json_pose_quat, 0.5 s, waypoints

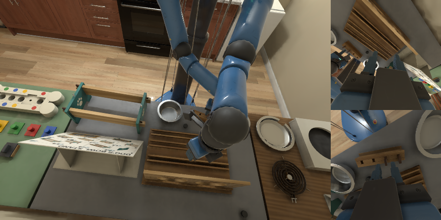R 408 203 107, -16 1 -99, 10 99 0, 28. L 733 116 348, -3 -2 -100, 66 -75 -1, 46. Base. Camera 902 14 833, -51 -7 -86, -27 96 8
{"right": {"position": [0.408, 0.203, 0.107], "rotation": [0.081, -0.052, -0.995, -0.003], "gripper": 0.028}, "left": {"position": [0.733, 0.116, 0.348], "rotation": [0.002, 0.936, 0.353, -0.017], "gripper": 0.046}, "base": [0.000, 0.000, 0.000]}

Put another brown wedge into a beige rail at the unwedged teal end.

{"right": {"position": [0.410, 0.201, 0.073], "rotation": [0.079, -0.059, -0.995, -0.006]}}
